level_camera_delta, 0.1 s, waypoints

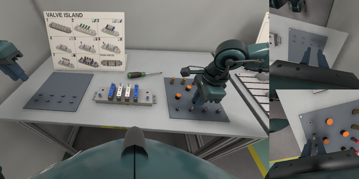R 240 368 263, -1 100 0, 7 0 100, 19. L -410 274 307, 0 100 0, -100 0 7, 24. Base. Head 0 48. Camera 430, 0 74 67, 100 0 0

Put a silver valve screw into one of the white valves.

R499513500500500500500 L500500500 B500500500 E498499
